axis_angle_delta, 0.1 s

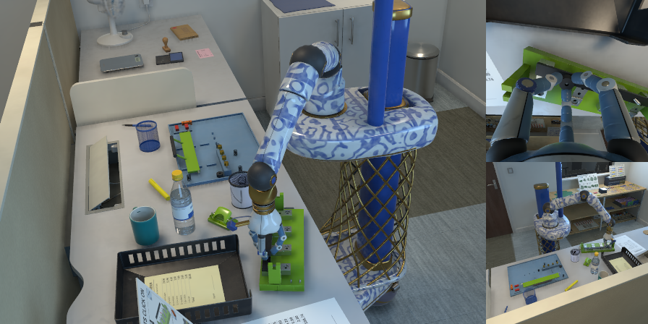R 383 457 69, -1 -1 -100, -46 -89 1, 19, tips 0 -17 147, 15 8 146, -17 8 146. Base. Camera 634 1588 1106, -15 -83 -54, -97 22 -6

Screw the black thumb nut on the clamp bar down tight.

position: -0.1 0.0 0.1; rotation: -0.01 0.00 -1.00 2.8; gripper: 2.0; thumb: 0.0 -0.2 0.0; index: 0.1 0.0 0.0; middle: 0.0 0.1 0.0
base: 0.0 0.0 0.0
